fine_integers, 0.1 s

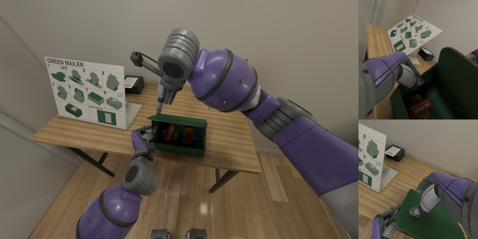R 483 64 1011, -15 32 -93, 97 -12 -20, 56, tips 15 11 125, 21 82 125, 4 82 125, -12 83 122. L 460 111 902, 83 -41 -39, -44 -90 0, 0, tips 17 -39 124, 17 -52 126, 6 -45 63, -10 -43 55. Base. Head 0 50. Camera 163 0 1309, 64 0 -76, 0 -100 0
48254,6447,101131,-21208,-18093,-1340,5587,1524,1136,12462,2084,8244,12533,423,8202,12513,-1216,8273,12192,46035,11145,90191,23618,-5522,15699,0,1694,-3869,12414,1684,-5207,12575,638,-4484,6262,-997,-4317,5528,0,0,0,8,8709

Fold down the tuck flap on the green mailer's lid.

48917,6663,100205,-20719,-16845,-914,5621,1525,1075,12436,2081,8220,12533,423,8201,12514,-1219,8254,12191,46011,11135,90207,23597,-5539,15701,0,1804,-5360,11831,1894,-3880,12066,636,-4487,6255,-995,-4320,5520,12,17,0,14,8710
